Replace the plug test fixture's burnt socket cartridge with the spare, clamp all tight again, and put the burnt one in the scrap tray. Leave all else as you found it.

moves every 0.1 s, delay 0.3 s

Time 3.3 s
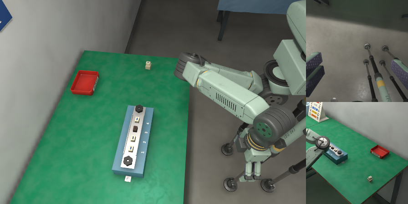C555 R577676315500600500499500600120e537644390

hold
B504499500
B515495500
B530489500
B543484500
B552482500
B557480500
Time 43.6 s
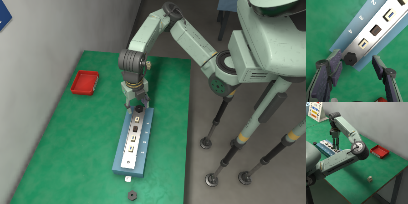C555 R487680372500600499416499446060e522633457

R500500499
hold
hold
R500509499501499500488
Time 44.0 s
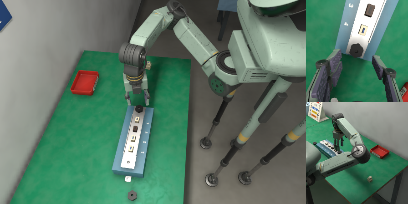C555 R487680380500600499402500483060e524635461

R501518499
R501522499500498500500
R500520499
R500516499
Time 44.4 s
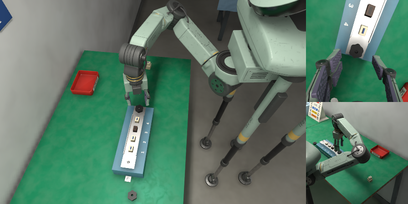C555 R487681379500600500402500482060e524635460

R501513499
hold
R500502500
R500500500
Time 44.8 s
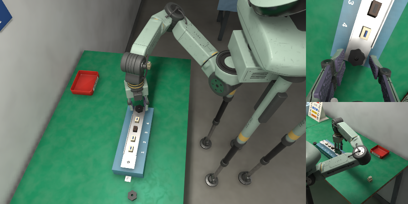C555 R488690379500600500402500480048e523639461

R500500500500500500460
R500500500500500500460
R500500500500500500460
R500500500500500500460
R500500500500500500465
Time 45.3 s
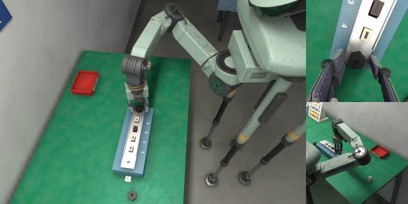C555 R488691379500600500402500480047e523639462

hold
hold
hold
hold
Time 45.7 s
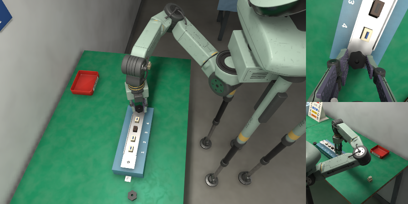C555 R488691379500600500402500480034e523639462

hold
R500500500500475500500
R500500500500451500500e488525501
R500500500500439500500e486530500
